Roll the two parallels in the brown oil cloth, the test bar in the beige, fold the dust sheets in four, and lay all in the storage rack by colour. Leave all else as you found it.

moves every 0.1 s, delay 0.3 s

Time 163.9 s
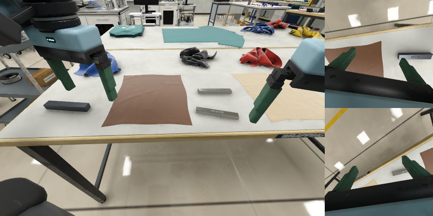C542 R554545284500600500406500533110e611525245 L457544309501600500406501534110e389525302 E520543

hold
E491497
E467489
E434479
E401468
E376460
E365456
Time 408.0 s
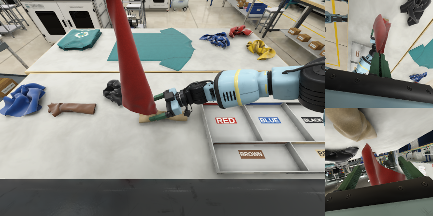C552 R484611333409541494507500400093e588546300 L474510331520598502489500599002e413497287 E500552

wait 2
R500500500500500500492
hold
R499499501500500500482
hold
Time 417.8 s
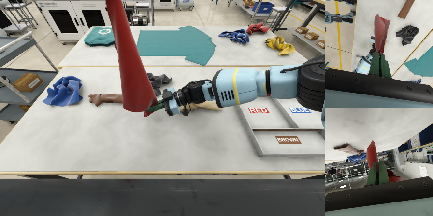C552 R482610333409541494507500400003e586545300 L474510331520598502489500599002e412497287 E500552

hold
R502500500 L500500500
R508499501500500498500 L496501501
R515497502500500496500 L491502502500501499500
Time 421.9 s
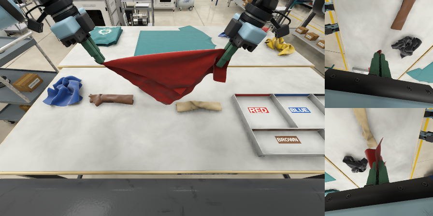C552 R546563344469595500500500400003e604502279 L449560345531595500500500600002e385528286 E500552

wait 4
R495506500e501506503 L495506500
R489513500e501512507 L490514500
R483522498e501519511 L483524498
R479527497e498516511 L479529495
R483531495e497512509 L483533493
R488528492e499508505 L490530491
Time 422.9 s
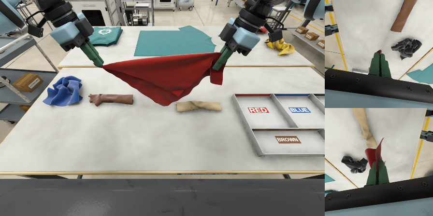C552 R541568343469595500500500400003e604506282 L445565344531595500501500600002e382530284 E500552

R495529485 L496530484
R499526479 L499527478
R500523472 L500525472
R500525467 L500525468
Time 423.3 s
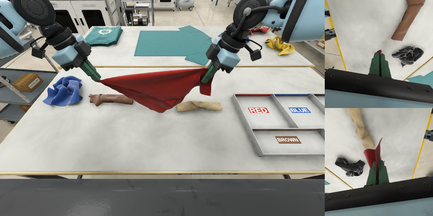C552 R536581339469595500500500400003e604511284 L440579339531595499500501600002e375537279 E500552

R500524467 L499524469e485507481
R501525470 L499524472e487506483
R501525472 L499525473e489507484
R501526473e510513498 L499526472
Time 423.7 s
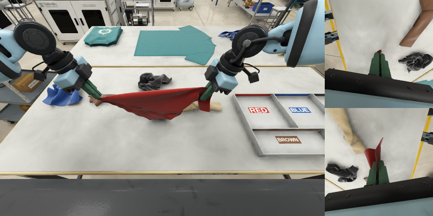C552 R536592326469595500500500400003e609512281 L439590327531595500500500600002e368541272 E500552

R501524474e513519498 L499523473
R502528473e514525499 L500526471
R501524474 L501525472
R502526472 L500528472
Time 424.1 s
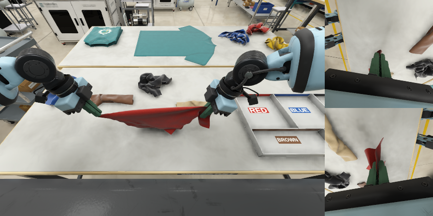C552 R536604314469595500500500400003e613517280 L439601315531595500500500600002e363545265 E500552

R501525474e516536495 L498527474
R500527474e518550495 L498529474
R502530475e514543494 L500528474
R502530474e511538493 L500527475
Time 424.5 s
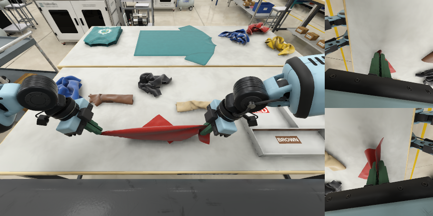C552 R536615303469595500500500400003e618527280 L439613303531595500500500600002e360549258 E500552

R501525477e511540489 L500523479
R500523480e511545485 L500522481
R500520483e509543483 L501518484
R500517486e506535485 L500515485
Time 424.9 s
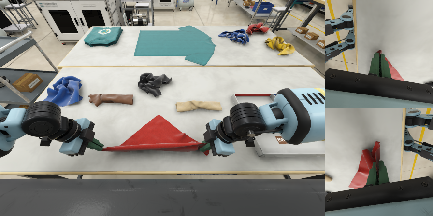C552 R537627292469595500500500400003e623545276 L439624292531595499501500600002e358552254 E500552

R499511491e504524489 L499511489
R499504496 L499505495
R500501499
L500500500
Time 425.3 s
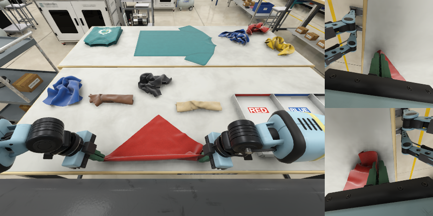C552 R536634286469595500500500400003e626561270 L439631286531595500500500600002e357554251 E500552

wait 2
R500500500500500500505
hold
R500499500500500500512
L500500500
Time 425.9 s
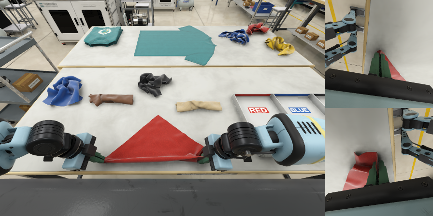C552 R536634286469595500500500400003e626562270 L439631286531595500500500600002e358554251 E500552

R500499500
hold
R500499500500500500509
R500496500500498500500
